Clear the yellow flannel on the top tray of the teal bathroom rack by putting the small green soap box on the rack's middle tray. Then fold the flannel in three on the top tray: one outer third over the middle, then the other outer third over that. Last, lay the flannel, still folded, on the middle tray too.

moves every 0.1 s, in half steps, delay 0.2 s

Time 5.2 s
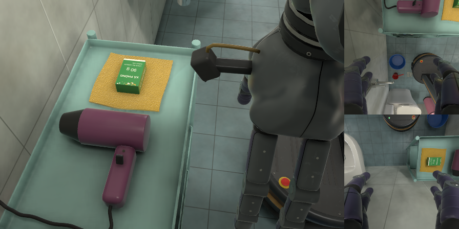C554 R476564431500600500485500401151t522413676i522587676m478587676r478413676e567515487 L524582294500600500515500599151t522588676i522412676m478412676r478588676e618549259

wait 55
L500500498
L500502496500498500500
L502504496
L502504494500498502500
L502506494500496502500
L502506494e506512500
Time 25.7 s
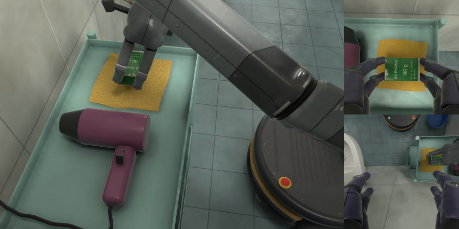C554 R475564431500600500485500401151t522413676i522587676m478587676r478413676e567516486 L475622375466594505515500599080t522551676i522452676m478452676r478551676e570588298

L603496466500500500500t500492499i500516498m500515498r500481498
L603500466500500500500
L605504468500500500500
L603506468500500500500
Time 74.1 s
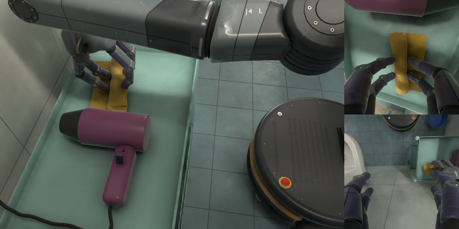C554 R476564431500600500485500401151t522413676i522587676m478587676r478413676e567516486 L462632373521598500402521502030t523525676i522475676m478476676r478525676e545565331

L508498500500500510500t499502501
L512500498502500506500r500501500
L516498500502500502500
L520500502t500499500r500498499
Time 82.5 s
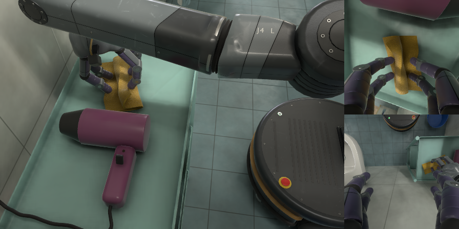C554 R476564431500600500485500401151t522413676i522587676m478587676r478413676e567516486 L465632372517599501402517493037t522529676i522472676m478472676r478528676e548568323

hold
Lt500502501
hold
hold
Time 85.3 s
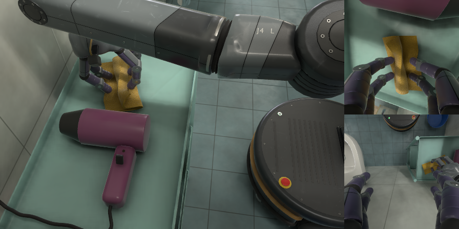C554 R476564431500600500485500401151t522413676i522587676m478587676r478413676e567516486 L464632372517599502402517493036t522528676i522472676m478472676r478528676e548568323

hold
L502502500500498498500t500501501
L502496500500496500500r500501500
L502496498500488500500
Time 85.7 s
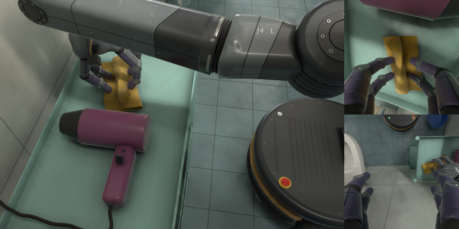C554 R476564431500600500485500401151t522413676i522587676m478587676r478413676e567516486 L464632372517599502402517493036t522528676i522472676m478472676r478528676e548568323

L504496496500482498500
L506498496500480498500r500499500
L506500496500482498500t500499500
L502504498502488494500t500499499
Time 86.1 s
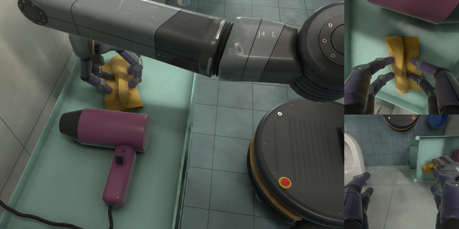C554 R475564431500600500485500401151t522413676i522587676m478587676r478413676e567516486 L465631372517599503403517485037t522529677i522472676m478472676r478529676e548568322

L498508498504496488500t500499499
L498508500t500499499
L500508500500500496500t500499500i500501500m500501500r500498500
Lt500496499i500506498m500506498r500494498
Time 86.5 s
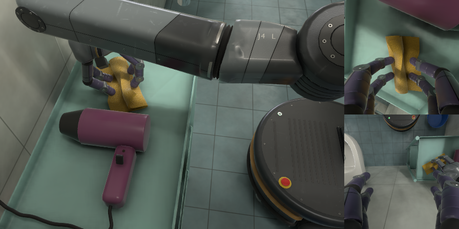C554 R476564431500600500485500401151t522413676i522587676m478587676r478413676e567516486 L465632371521598506405522476036t522528676i522472676m478472676r478528676e548568323

L500508500500500498500t500493498i500511497m500511497r500489497
L498506500t500489497i500516495m500517495r500484495
L496504500500502496500t500489497i500517495m500517495r500484495
L496502498t500491498r500488496
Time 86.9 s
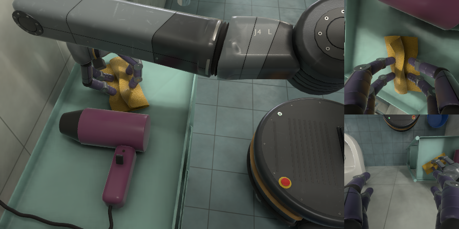C554 R476564431500600500485500401151t522413676i522587676m478587676r478413676e567516486 L465632371523597506406524476026t522523674i522477675m478477675r478522674e547568325

L496502498502500498500t500494499i500509498m500506499r500494499
L496502498502500498500t500497500i500505499m500503500r500498500
L496500500502500496500t500500501i500500501m500502500r500499501
L496500500t500501502i500499502m500500501r500501502
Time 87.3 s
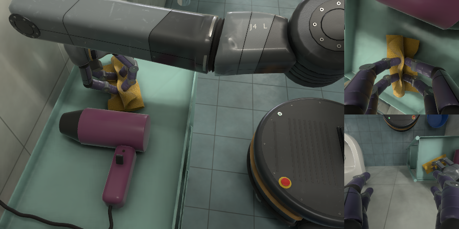C554 R476564431500600500485500401151t522413676i522587676m478587676r478413676e567516486 L464633371525597506406526477005t522513672i522489672m478488672r478511671e546567328

L496500500500500498500t500502502i500497502m500498501r500502502
Lr500502502
Li500498501m500499501
Lt500502501i500498501m500499501r500502501
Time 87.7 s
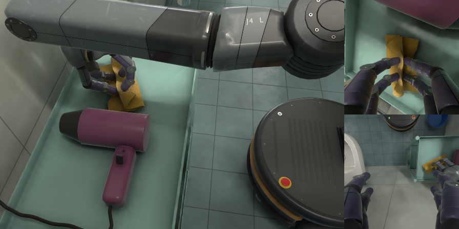C554 R476564431500600500485500401151t522413676i522587676m478587676r478413676e567516486 L464632371527596507407528477007t522514674i522487674m478487674r478512674e545565331

Lm500498501
hold
Li500499501m500499501r500502501
Lm500499501
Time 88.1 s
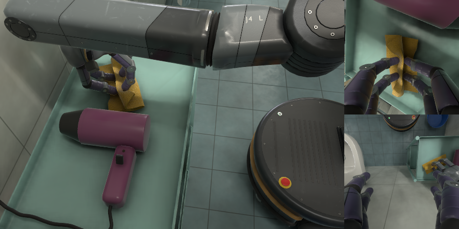C554 R476564431500600500485500401151t522413676i522587676m478587676r478413676e567516486 L464632371527596507407528477009t522514674i522485675m478485675r478513675e545565331

Lt500503502
Lr500502501
Lt500502501
hold
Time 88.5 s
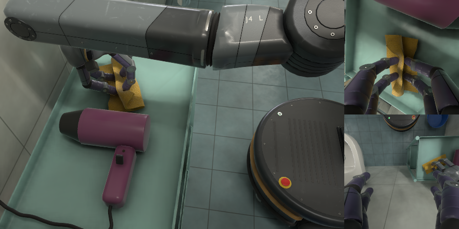C554 R476564431500600500485500401151t522413676i522587676m478587676r478413676e567516486 L464632371527596507407528477011t522514674i522484676m478484676r478514675e545565331

hold
hold
hold
hold
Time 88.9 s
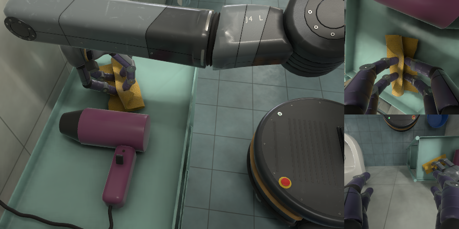C554 R476564431500600500485500401151t522413676i522587676m478587676r478413676e567516486 L464632371527596507407528477010t522514675i522484676m478484676r478514675e545565331

hold
hold
hold
hold
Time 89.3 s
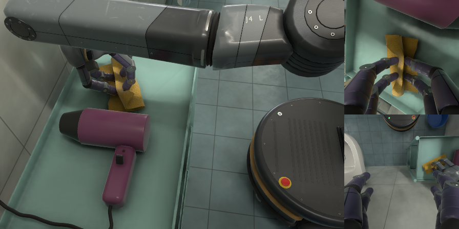C554 R476564431500600500485500401151t522413676i522587676m478587676r478413676e567516486 L464632371527596507407528477010t522514675i522484676m478484676r478514675e545565331

hold
hold
hold
hold
